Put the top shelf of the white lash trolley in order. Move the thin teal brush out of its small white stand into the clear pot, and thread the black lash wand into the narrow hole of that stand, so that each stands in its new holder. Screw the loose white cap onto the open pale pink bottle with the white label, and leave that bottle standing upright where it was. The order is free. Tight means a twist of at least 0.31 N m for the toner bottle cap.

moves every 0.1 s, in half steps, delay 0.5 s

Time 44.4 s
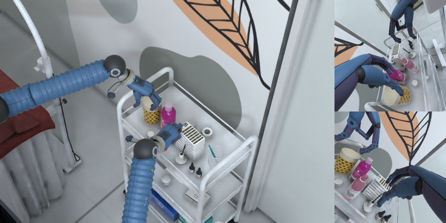C552 R502935547519591537564460565053t515508644i524576642m506576642r491532570e456941398 L477929585504600504402503517054t515493644i524424642m506424642r491469571e337902558

R483514503523528509500t500497500i500502500m500502500e473512505
R483514505525528509500i500502500e472512507 L500504498
R481514504525526509500t500498499i500503500m500502500e474510507 L502538498
R483514503524526511500t500498499m500502500e476508510 L504574499
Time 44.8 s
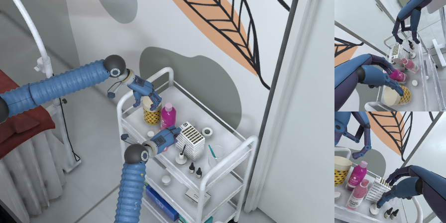C552 R499938548521585549578455544057t515505644i524577642m506578642r491532570e451944396 L477929585504600504402504517054t515493644i524424642m506424642r491469571e337902558

R483514503524528511500i500502500m500503500e479506512 L504582499
R481514504525528509500t500498500e483504515 L504568499502500500500
R481514504523526509500i500502500m500502500e484502517 L503562496
R481514504523526509500e486500520 L503560496
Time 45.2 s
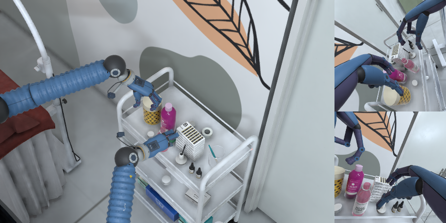C552 R495941550526577559588456519062t515502644i524580642m507580642r491532570e445947396 L477932585504600504402504517054t515493644i524424642m506424642r491469571e337903557

R483512505524528511500t501498500i500503500m500502500e490498522 L503560496
R483514505524528511500t501498499e489498526 L501560496
R482514507525526509500t500497499i500502500m500503500e472502531 L503560496
R480514506523526509500t500498499i500502500e453506534 L502556498
